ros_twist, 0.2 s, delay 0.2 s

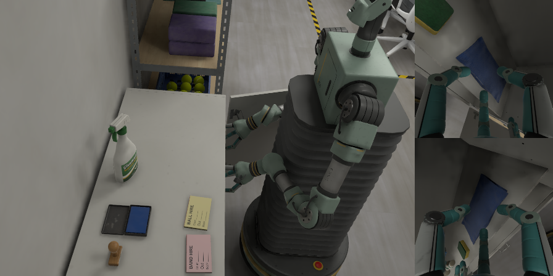R 430 -143 718, 77 7 -64, -64 8 -76, 56, tips 0 -37 147, 31 18 147, -32 18 147. L 432 93 720, 79 -12 -60, 60 -4 80, 57, tips 0 36 147, 31 -19 147, -32 -18 147. Camera 522 1120 1929, -1 -72 -69, -100 -4 6

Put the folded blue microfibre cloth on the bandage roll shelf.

finished: true
